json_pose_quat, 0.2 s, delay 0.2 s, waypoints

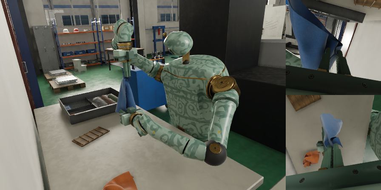R 447 -70 372, 1 0 -100, -98 -18 0, 2. L 484 -79 179, 0 -100 -4, 100 0 0, 16. Base. Camera 849 753 570, -48 -82 -32, -85 52 -7
{"right": {"position": [0.447, -0.070, 0.372], "rotation": [0.001, -0.767, 0.642, -0.002], "gripper": 0.002}, "left": {"position": [0.484, -0.079, 0.179], "rotation": [0.490, 0.509, 0.509, -0.492], "gripper": 0.016}, "base": [0.000, 0.000, 0.000]}

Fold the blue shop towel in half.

{"right": {"position": [0.447, -0.069, 0.372], "rotation": [0.001, -0.768, 0.640, -0.003], "gripper": 0.000}, "left": {"position": [0.485, -0.077, 0.178], "rotation": [0.504, 0.498, 0.495, -0.503]}}
